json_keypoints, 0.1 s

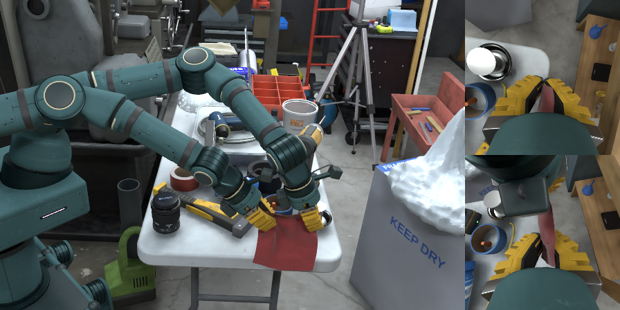R 556 439 98, 50 50 -71, 71 -71 1, 0. L 631 515 99, 30 30 -91, 71 -71 0, 0. Camera 1095 -238 772, -60 62 -51, 70 72 4
{"right": {"points": [496.2, 379.4, 183.5, 549.0, 446.0, 98.2, 563.3, 431.7, 98.3]}, "left": {"points": [594.9, 479.8, 207.5, 638.3, 508.2, 98.8, 623.9, 522.5, 98.7]}}

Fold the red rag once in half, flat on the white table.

{"right": {"points": [472.9, 401.9, 175.3, 523.4, 471.0, 90.6, 537.8, 456.7, 89.9]}, "left": {"points": [572.2, 501.7, 198.4, 612.7, 533.3, 89.4, 598.5, 547.4, 90.1]}}
